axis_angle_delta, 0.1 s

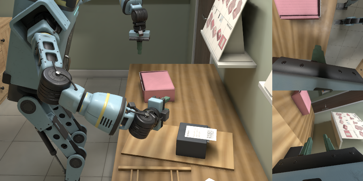R 504 -440 174, 51 85 -14, 8 12 99, 38. L 444 209 152, 0 0 -100, -98 22 0, 0. Base. Camera 344 -1470 770, 4 89 -46, 100 -5 -1

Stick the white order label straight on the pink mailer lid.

right position: 0.0 0.0 0.0
left position: 0.0 0.0 0.0; gripper: 0.3
base: 0.1 -0.6 0.3
